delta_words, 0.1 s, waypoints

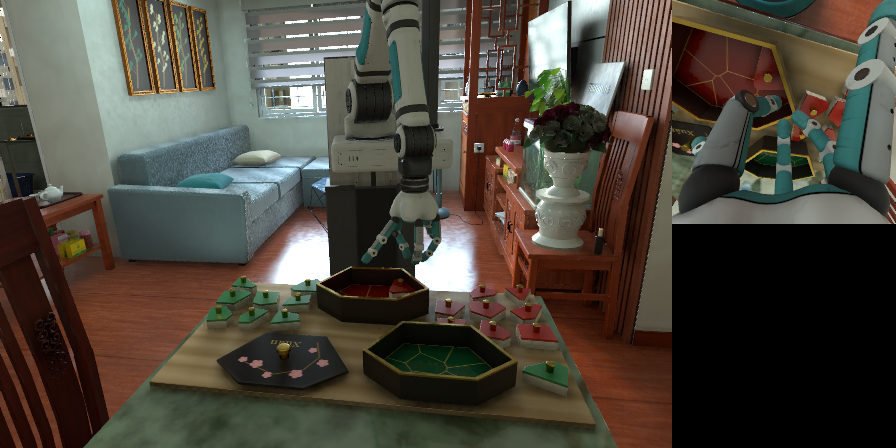R 156 380 927, 0 100 0, 62 0 -78, 20, tips 0 -18 147, 109 -35 133, 11 14 146, -11 15 147, -111 -36 131. Base. Camera 514, -1 31 95, 100 5 0

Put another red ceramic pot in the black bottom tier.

R right 17 down 1 near 14 ccw 24 close 1t500501500i503499496m500501500r500500500l498499497 B500500500
